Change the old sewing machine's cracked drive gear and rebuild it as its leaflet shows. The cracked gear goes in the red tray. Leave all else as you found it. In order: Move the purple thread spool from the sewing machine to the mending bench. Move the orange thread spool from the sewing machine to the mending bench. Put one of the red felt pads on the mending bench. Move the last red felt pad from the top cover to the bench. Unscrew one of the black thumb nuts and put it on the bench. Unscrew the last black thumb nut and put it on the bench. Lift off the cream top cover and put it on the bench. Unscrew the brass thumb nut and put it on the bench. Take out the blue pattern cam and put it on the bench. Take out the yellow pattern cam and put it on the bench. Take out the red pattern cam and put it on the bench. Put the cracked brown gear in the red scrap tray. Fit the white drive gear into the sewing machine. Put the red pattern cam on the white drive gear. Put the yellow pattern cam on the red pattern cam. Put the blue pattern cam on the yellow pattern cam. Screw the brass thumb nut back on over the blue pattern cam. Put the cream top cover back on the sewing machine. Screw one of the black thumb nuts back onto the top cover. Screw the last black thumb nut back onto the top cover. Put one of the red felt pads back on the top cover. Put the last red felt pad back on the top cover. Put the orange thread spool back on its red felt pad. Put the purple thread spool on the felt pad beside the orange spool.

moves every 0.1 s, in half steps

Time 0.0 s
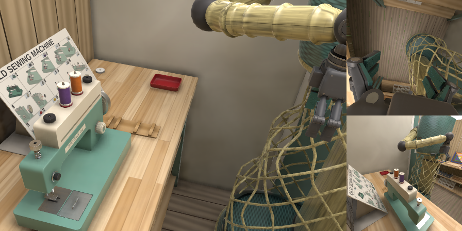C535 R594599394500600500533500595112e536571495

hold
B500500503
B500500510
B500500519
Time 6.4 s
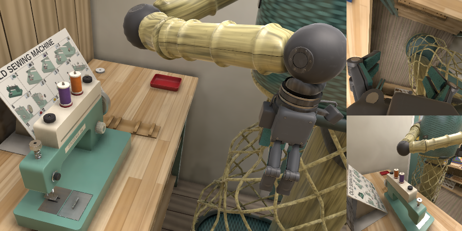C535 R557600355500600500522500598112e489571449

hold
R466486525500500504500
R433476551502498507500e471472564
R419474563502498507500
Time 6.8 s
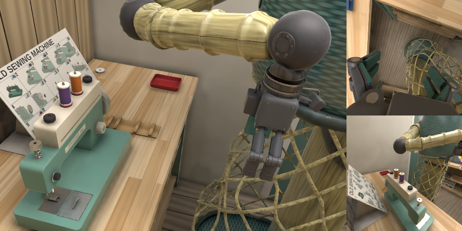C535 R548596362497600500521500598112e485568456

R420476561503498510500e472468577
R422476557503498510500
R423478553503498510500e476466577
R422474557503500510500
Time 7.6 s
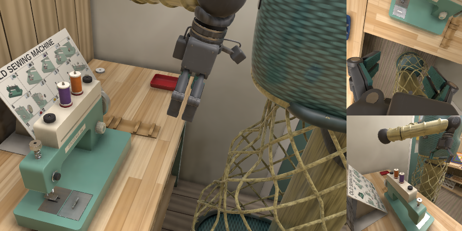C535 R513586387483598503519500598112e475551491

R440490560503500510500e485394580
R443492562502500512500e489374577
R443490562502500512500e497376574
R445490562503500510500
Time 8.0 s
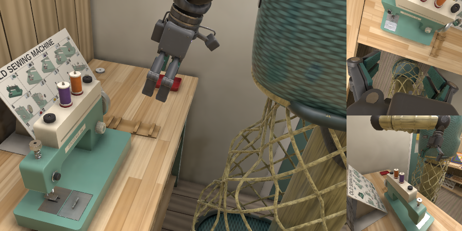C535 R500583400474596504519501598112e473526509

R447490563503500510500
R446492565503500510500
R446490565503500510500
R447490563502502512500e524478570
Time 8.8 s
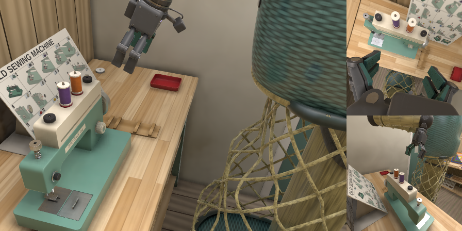C535 R482581421464593506519501598112e480515535

hold
hold
hold
R500502500
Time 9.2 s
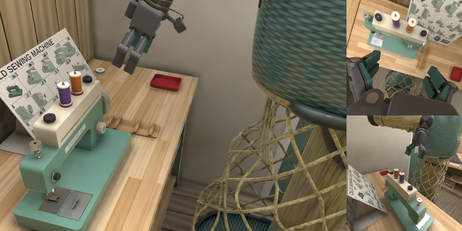C535 R482581421463593507519500598112e480515534

R500504500
hold
hold
hold
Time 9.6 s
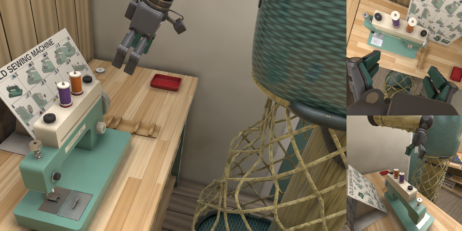C535 R482581421463593507519500598112e480515534

R485500533501502503500e515502534
R470500565502504507500
R467502579502506507500
R469504578502506507500e539496571
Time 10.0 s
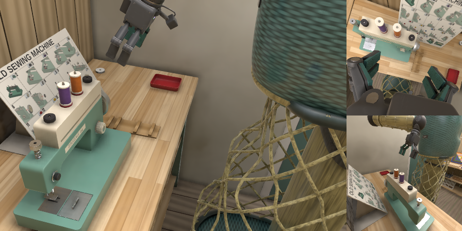C535 R476582435460591509522500598112e485514546

R468504576502506507500
R471506574502506505500e544498569
R471504574503506508500
R465506577503506508500
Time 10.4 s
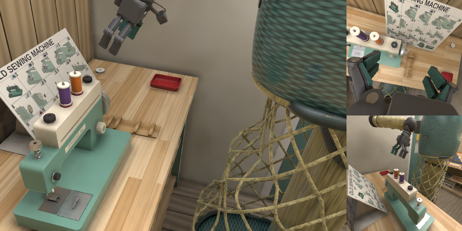C535 R469583451455589512526500596112e495513561

R459518570502506507500e543508554
R453532563502508507500
R451536564503508508500
R449536564503508508500e534518535
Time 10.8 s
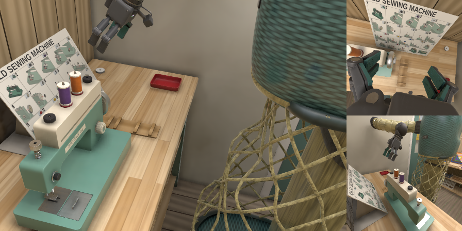C535 R458589466452586516532500595112e504515572

R451536564503508508500
R452538563503508508500
R454538546
R500500500500500500500
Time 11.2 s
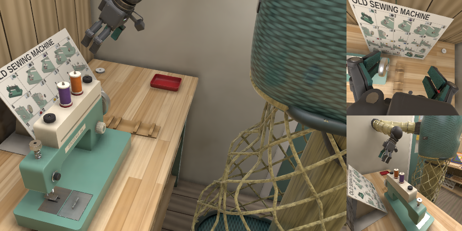C535 R453593473450585518534500594112e508517576

hold
hold
hold
hold
B499500501
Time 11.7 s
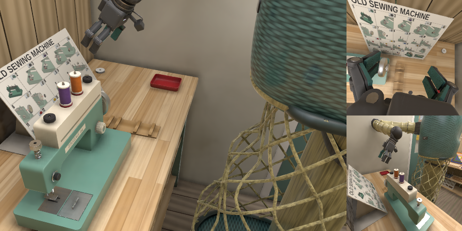C535 R453594473450585518534500594112e508517576

B490500505
B476500512
B463499519
B453499524
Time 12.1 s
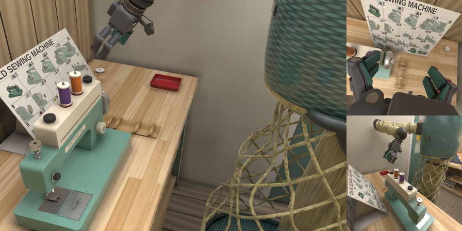C535 R463594464450585516530500595112e513517571

R505496493 B447499525
B446499526
B450499525
B459499520
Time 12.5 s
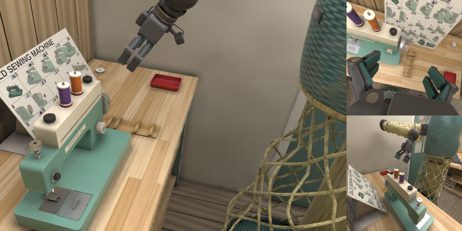C535 R483593449448585512523500597112e524517559

B472499513
R496502500 B487500505
B496500504
B500500512
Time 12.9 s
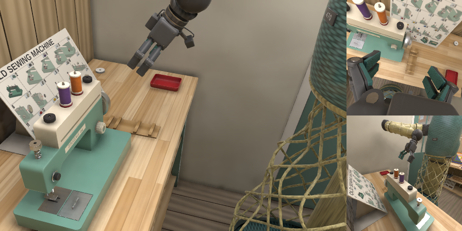C535 R487594445448585511521500598112e528517555

B501500523
B500500533
R500500494 B500500542
B501500550
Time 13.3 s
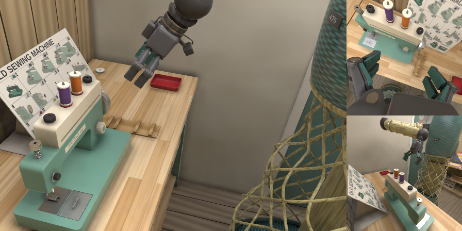C535 R486593426447585505509500600112e515517543

B501500557
R499500497 B500500564
B500500570
B500500574
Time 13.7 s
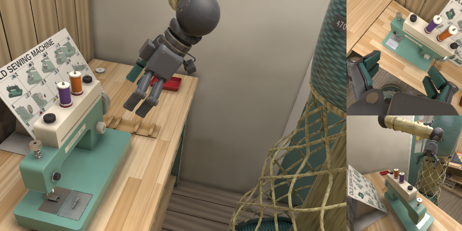C535 R488594394447585494489500599112e494517515

B500500577
B500500578
B500500578
R503498499 B500500579
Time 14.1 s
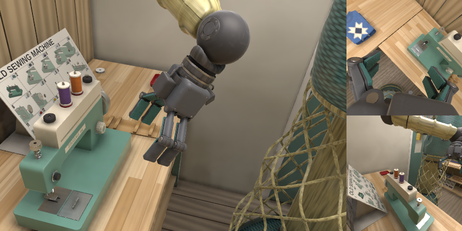C535 R499594357450585482466500594112e476517477

B500500577
B500500573
B500500568
B500500562
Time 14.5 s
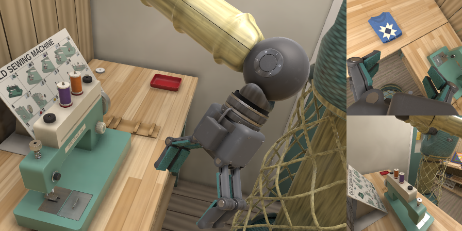C535 R517594326455585472446500584112e468517437

B500500556
B500500549
R499500502 B500500541
B500500532
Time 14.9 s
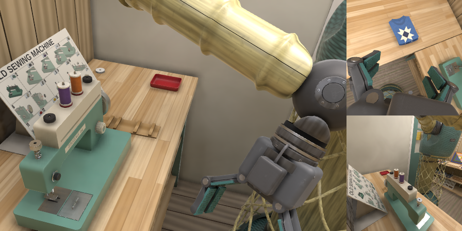C535 R531594309460585466435500576112e468517410

B500500522
B500500512
R499500504 B503500503
B511500500
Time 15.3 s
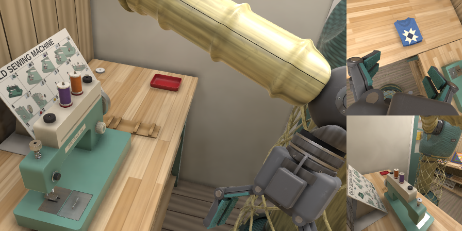C535 R534593305461585464432500574112e468517402

R498500499 B522500499
B534500499
B544500499
B550500500
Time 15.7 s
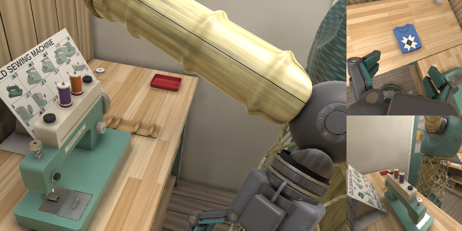C535 R523594293461585464432500574112e459517391

B554500500
B555500500
B553500500
B547500500
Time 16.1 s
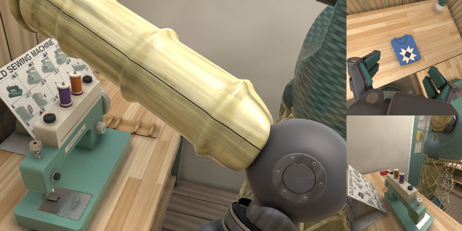C535 R508594274461585464432500574112e443517373

B538500500
B528500500
B516500500
B505500496
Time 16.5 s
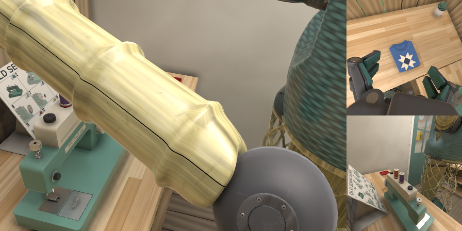C535 R501594267461585464432500574112e435517364

B500500485
B500500469
R499500504 B500500454
R495502502 B499499443
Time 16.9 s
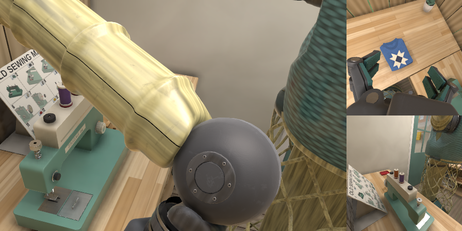C535 R489594280457585469441500581112e434517379

B499499436
R503496503 B499499433
B499499434
B500499440
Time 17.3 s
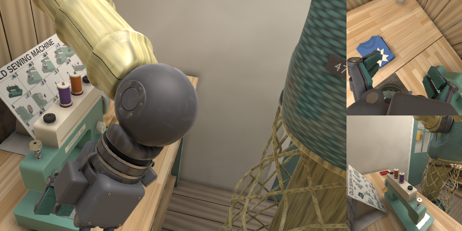C535 R472593307452585478458500591112e437517415

B500499451
B500499465
R501500496 B500499481
R502500494
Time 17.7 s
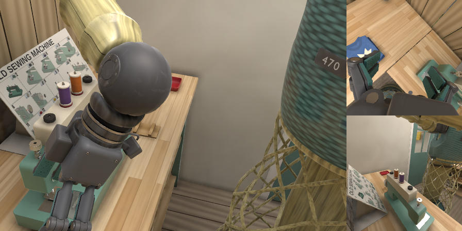C535 R465593320450585482466500594112e442517435

R503500493
R501500496
hold
hold
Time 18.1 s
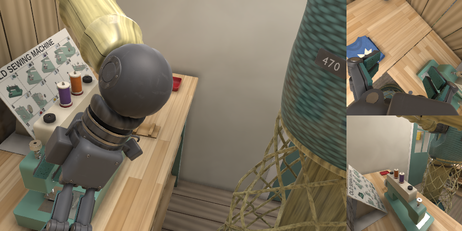C535 R466594319450585482466500594112e442517434

R494494515500514496497 B500500500
R488488530499526491493
R485484537497532490500
R485486539497532490489
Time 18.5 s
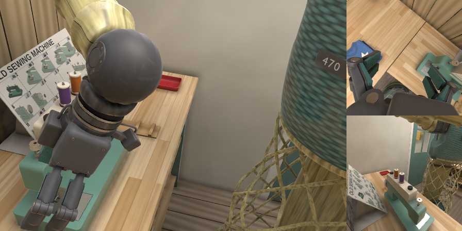C535 R463591326453588490485503599112e442516438

R485486537497532490500
R487486533498532488486
R484486535498532488500
R483486536499532491496e505504530
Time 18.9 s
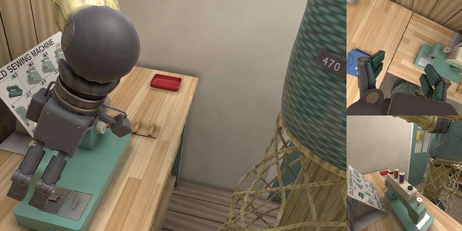C535 R459588334459591499510505599095e443515445

R486486535499532491500
R486486535498530488500
R484486535498530488497
R485488533497532490493
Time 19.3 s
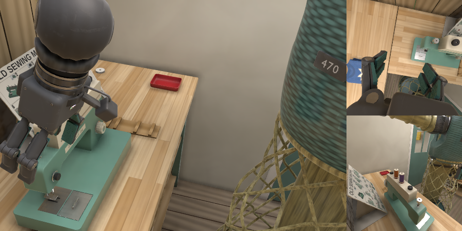C535 R456585342467594507534505594088e445516453

R486488535499532491500
R485488537499532491497e508504533
R483488536497532490500
R484490535498530488497
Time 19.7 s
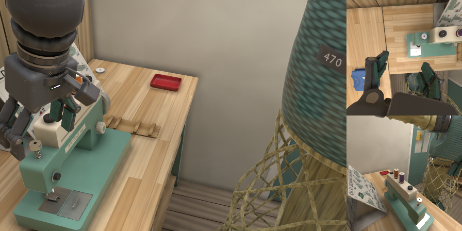C535 R452583350477597512556503583080e447516460

R486490535498530488500
R486486535497532490497
R489492539496532494500
R491496539495532496500e517508543
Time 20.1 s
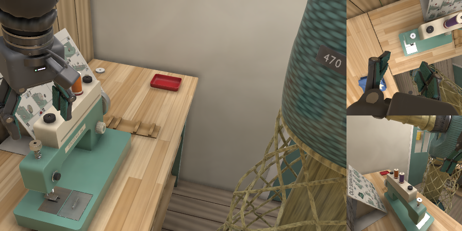C535 R450581358486598514575501566076e450515469

R493498540494532498497
R491500539494532498494
R491498539494532498500
R493500540494532498497
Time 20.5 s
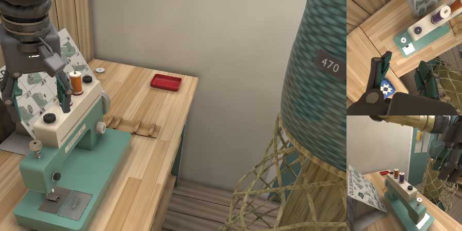C535 R447581367491599512589502546067e454517479

R493500540494532500500
R493502540494530500497
R493500540493530497500
R491498539493532497497
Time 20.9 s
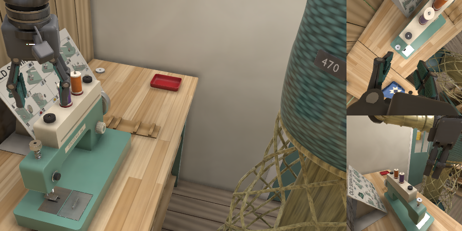C535 R445581377495600508597503523061e460517490

R490500541494532498500
R492500542494532498497
R493500540493532497500
R493500540492532499497
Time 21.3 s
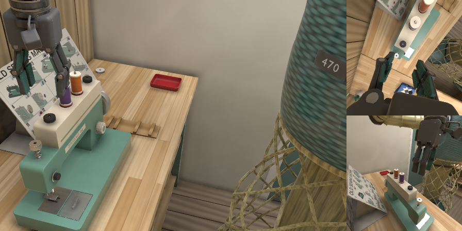C535 R443581386499600503600501498055e467517500

R493500540494532498500
R494500536494528498500
R496500522496518499500
R500498506
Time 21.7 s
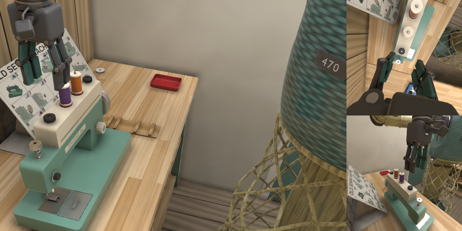C535 R442581393500600500598500480055e473518508

hold
hold
hold
hold
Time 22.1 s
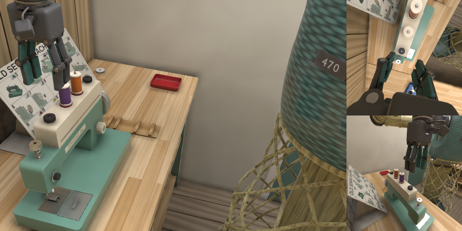C535 R442581392500600500598500481055e473518508

hold
R501496498
hold
hold
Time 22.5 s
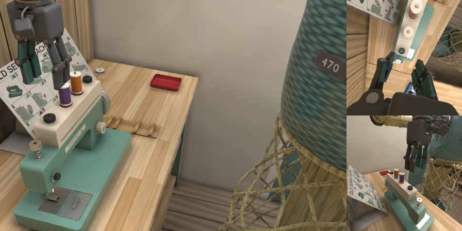C535 R442580392500600500598500481055e473518508

R503498499
hold
R501500503e501488503
R500504515
R502508529
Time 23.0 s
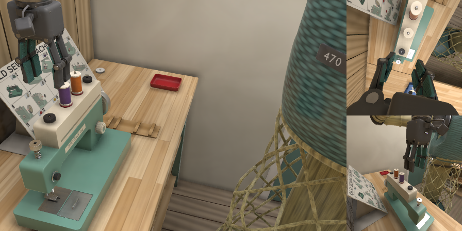C535 R442581394500600500598500481055e474516510

R505512543
R503510553499502502500
R504512555
R504516551
